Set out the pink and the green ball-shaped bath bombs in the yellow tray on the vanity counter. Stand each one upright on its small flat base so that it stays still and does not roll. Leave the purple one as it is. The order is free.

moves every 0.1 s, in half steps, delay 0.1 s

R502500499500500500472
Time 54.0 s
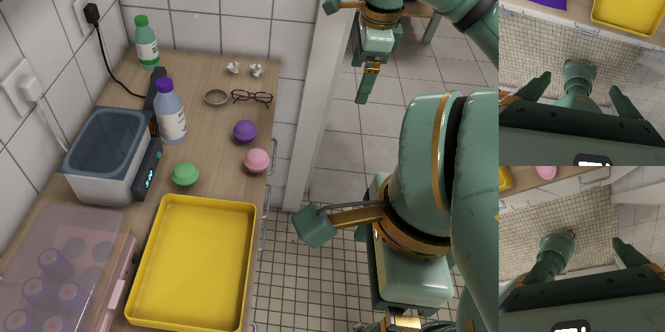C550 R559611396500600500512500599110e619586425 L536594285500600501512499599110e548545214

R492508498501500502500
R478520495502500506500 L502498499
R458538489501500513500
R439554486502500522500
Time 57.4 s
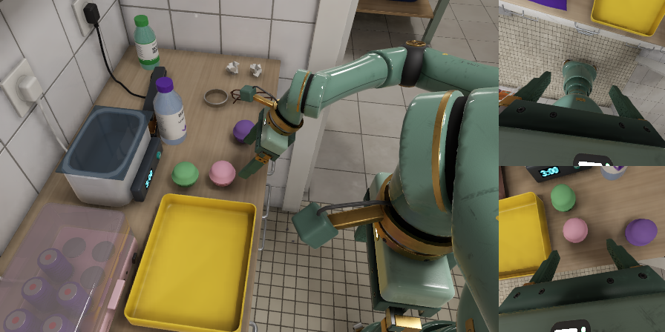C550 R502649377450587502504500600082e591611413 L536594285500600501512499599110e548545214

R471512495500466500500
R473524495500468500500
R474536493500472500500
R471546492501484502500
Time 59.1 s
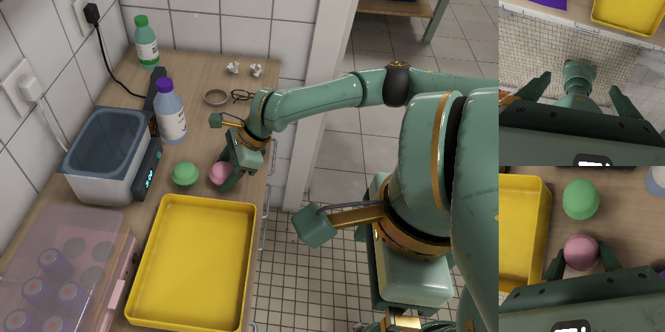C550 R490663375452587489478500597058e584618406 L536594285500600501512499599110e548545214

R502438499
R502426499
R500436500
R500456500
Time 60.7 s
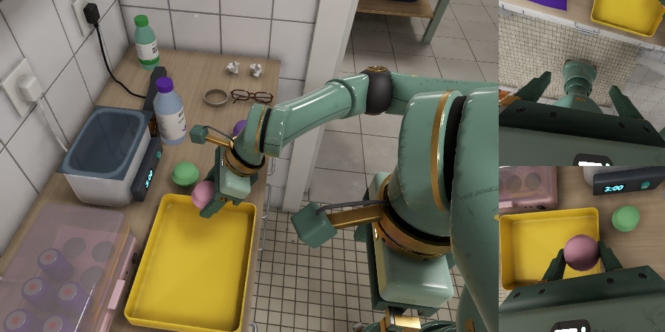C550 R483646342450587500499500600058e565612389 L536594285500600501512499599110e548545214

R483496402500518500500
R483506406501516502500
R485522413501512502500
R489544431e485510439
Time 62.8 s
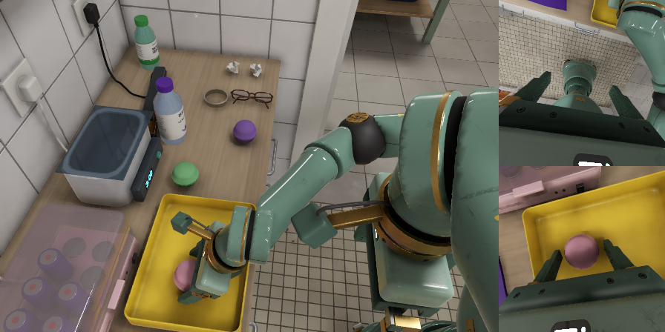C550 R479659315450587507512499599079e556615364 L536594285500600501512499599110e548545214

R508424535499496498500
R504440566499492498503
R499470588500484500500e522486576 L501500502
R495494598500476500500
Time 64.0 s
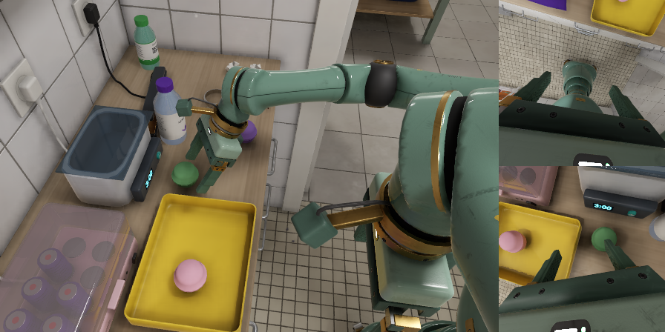C550 R478647368454587481462500592082e572611399 L536594285500600501512499599110e548545214

R499502558500486500500
R499500536501492502500
R500500519
R502500506500500500500
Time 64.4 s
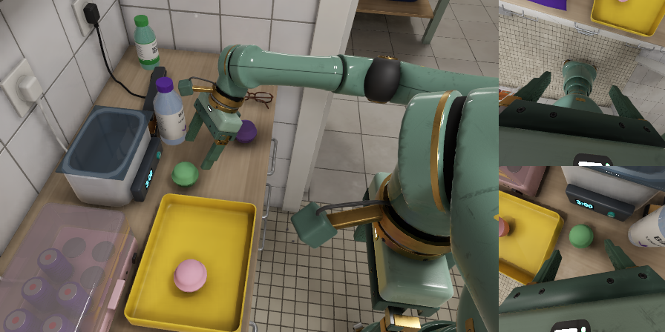C550 R477647379456587477453500588082e573610400 L536594285500600501512499599110e548545214

hold
hold
hold
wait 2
R501498497
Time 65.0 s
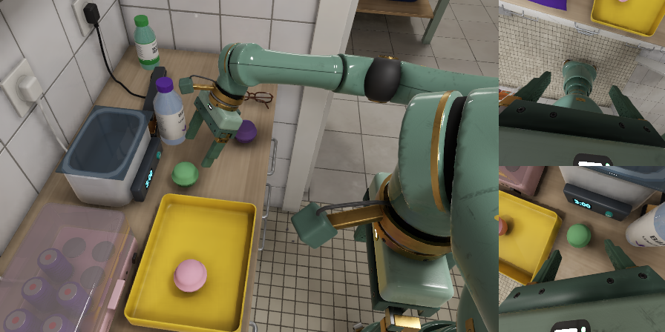C550 R477648380456587477453500588082e573610400 L536594285500600501512499599110e548545214

hold
R502498499
hold
hold
R496512493
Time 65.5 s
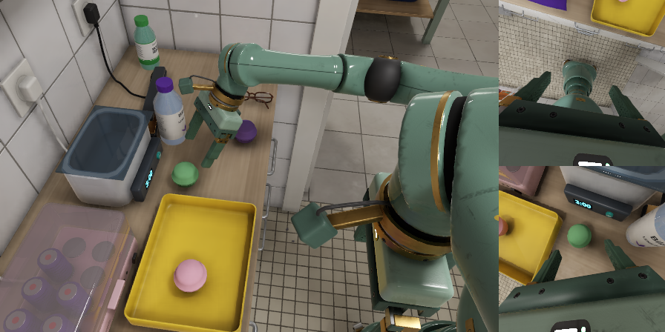C550 R477647380456587477453500588082e573610400 L536594285500600501512499599110e548545214

R490526488
R483540480
R475550476
R474550478
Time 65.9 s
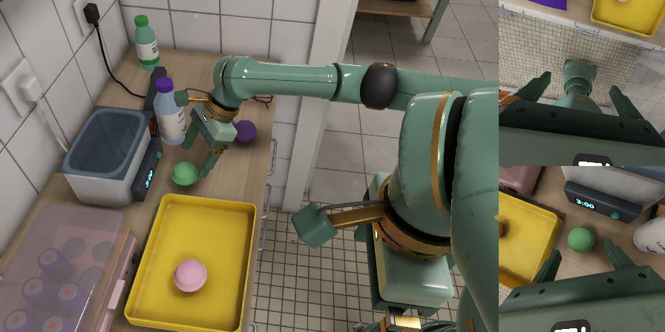C550 R473656376456587476453501588082e570613394 L536594285500600501512499599110e548545214

R479544485
R485532491
R490522495
R495510496
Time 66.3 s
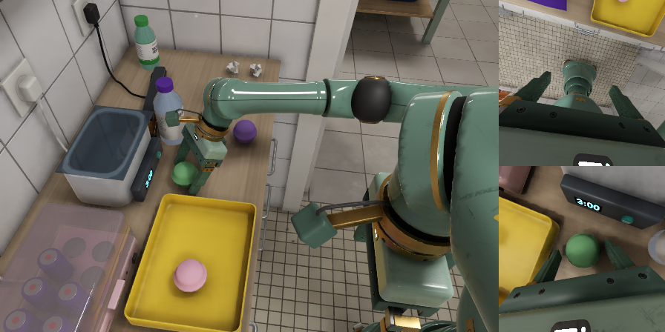C550 R469664373456587476453500588082e566615388 L536594285500600501512499599110e548545214

hold
hold
R503498501500500500463
hold
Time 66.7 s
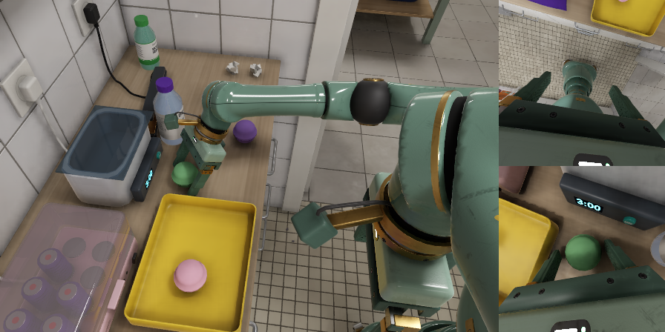C550 R469664373456587476453500588080e566616388 L536594285500600501512499599110e548545214

hold
hold
R500496500
R500480500
R500460500
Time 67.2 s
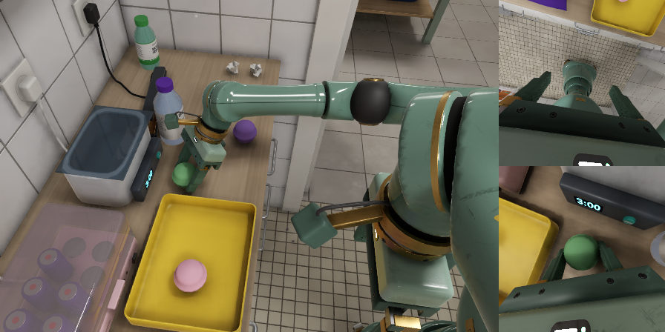C550 R469664373456587476453500588058e566615388 L536594285500600501512499599110e548545214

R502438499
R502426499
R502438499
R502458499
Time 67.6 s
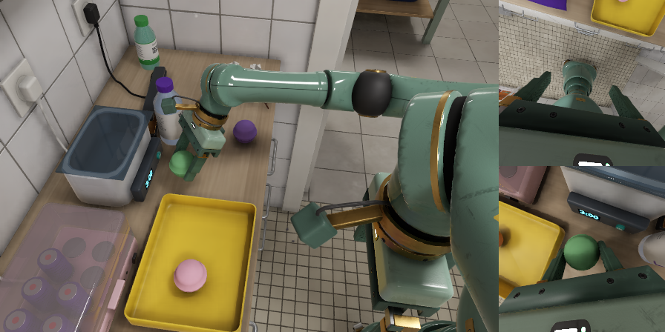C550 R469650373456587477453500588058e565610391 L536594285500600501512499599110e548545214

R500478500
hold
hold
hold
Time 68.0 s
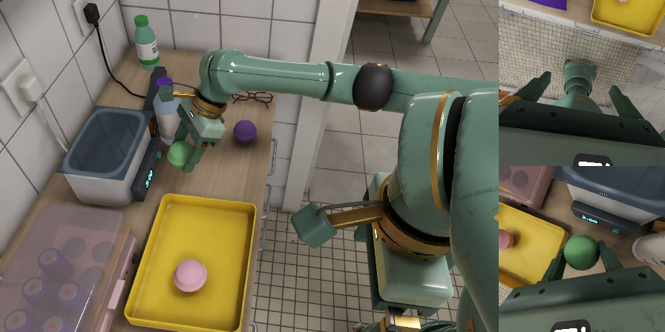C550 R469647373456587476453500588058e565609391 L536594285500600501512499599110e548545214

R506498484501506502500
R513498468501512502500
R518496453500520500500e510504512
R520496442499528498500
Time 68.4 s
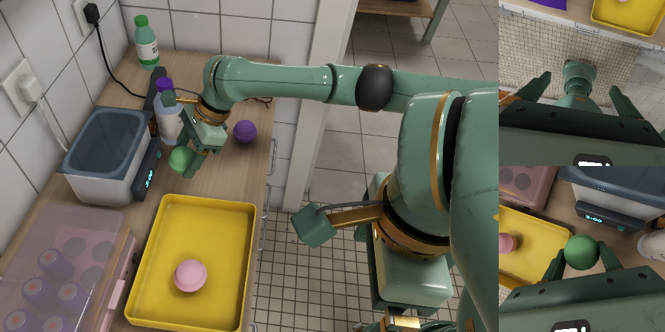C550 R471646367454586481462500592058e567610393 L536594285500600501512499599110e548545214

R521496439500532500500
R522496441500534500500
R520498442500534500500
R520500442500534500500
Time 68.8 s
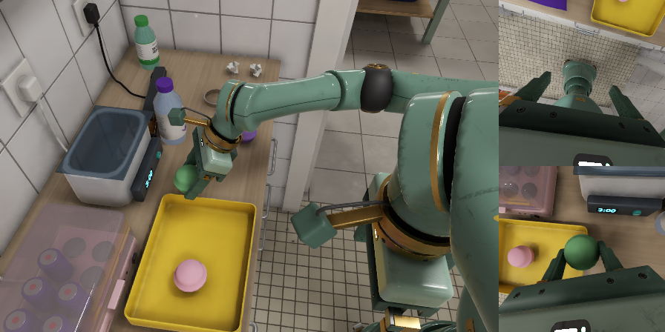C550 R476646354450586493486500599058e566611391 L536594285500600501512499599110e548545214

R523508438500534500500
R523520438500532500500
R519542448500524500500
R516562462500516500500
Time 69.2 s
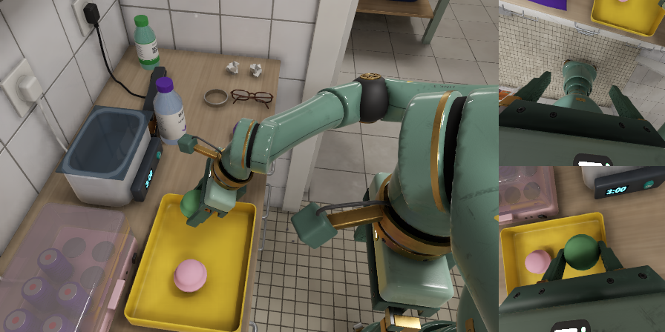C550 R480651341450586505509500600058e563613384 L536594285500600501512499599110e548545214

R510560479
R505546492
R502532499
R502522499
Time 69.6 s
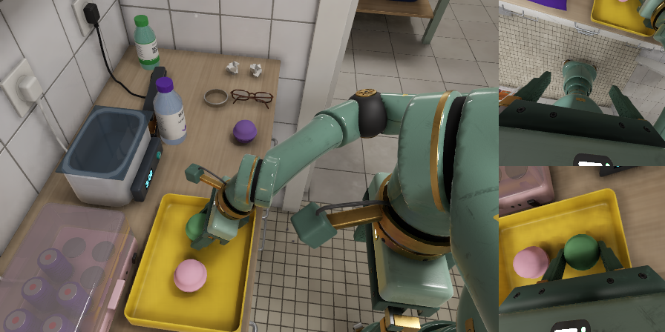C550 R481663338450587506512500599058e564619382 L536594285500600501512499599110e548545214

R502510499
hold
hold
R501508502501500497520
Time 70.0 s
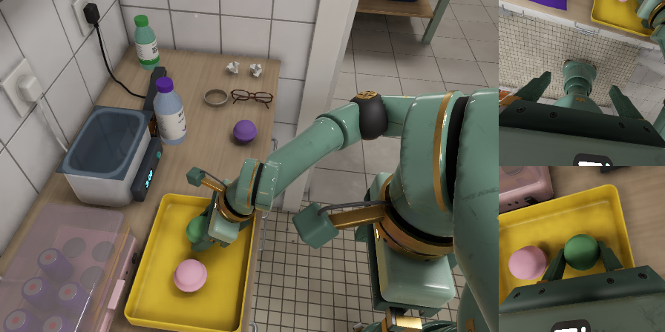C550 R481663338450586506512500599058e564619382 L536594285500600501512499599110e548545214

hold
hold
hold
R502494499
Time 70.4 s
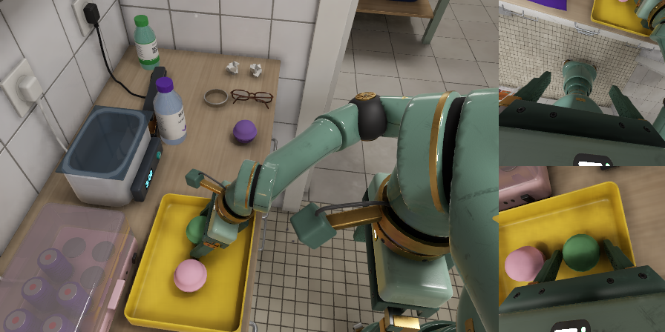C550 R481664338450587506512500599078e564620382 L536594285500600501512499599110e548545214

R504484500
R507470500
R513448499
R519432497
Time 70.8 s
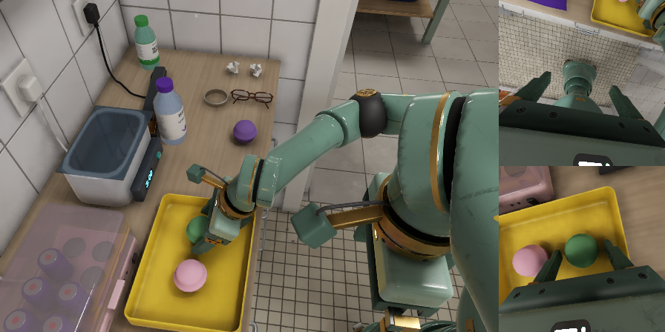C550 R483658338450587506512500599078e564617383 L536594285500600501512499599110e548545214

R530424495e497462521
R539422494
R545434493
R543450494
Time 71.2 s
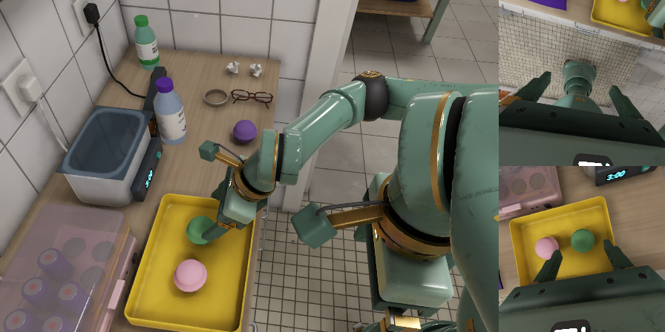C550 R491642337450586506512500599078e564610388 L536594285500600501512499599110e548545214

R535466495
R525478498
R513488499
hold
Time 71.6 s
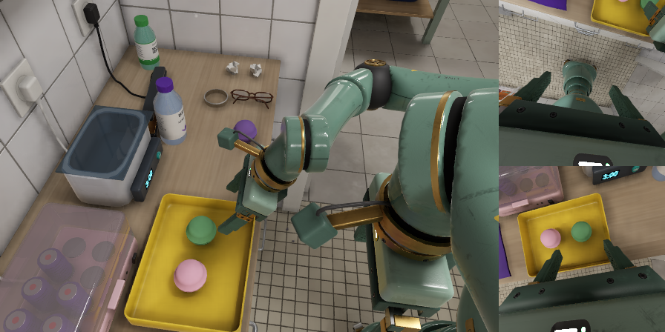C550 R496637336450587506512500599078e564607390 L536594285500600501512499599110e548545214

hold
hold
hold
hold
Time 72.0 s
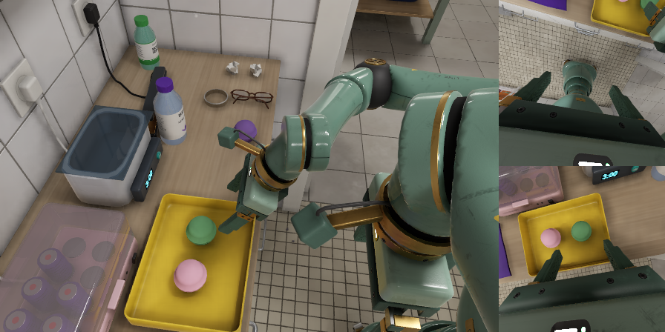C550 R496637336451587506512500599078e564606390 L536594285500600501512499599110e548545214

hold
hold
hold
hold
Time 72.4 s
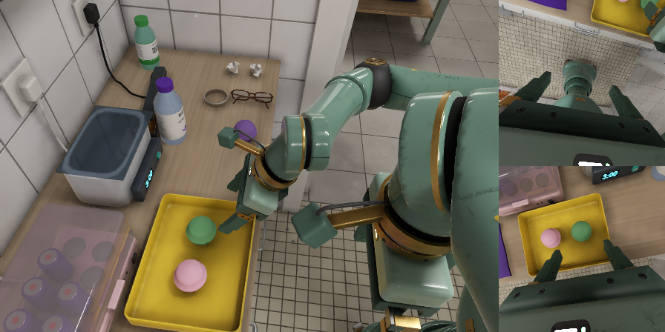C550 R496637336451587506512500599078e564606390 L536594285500600501512499599110e548545214

done
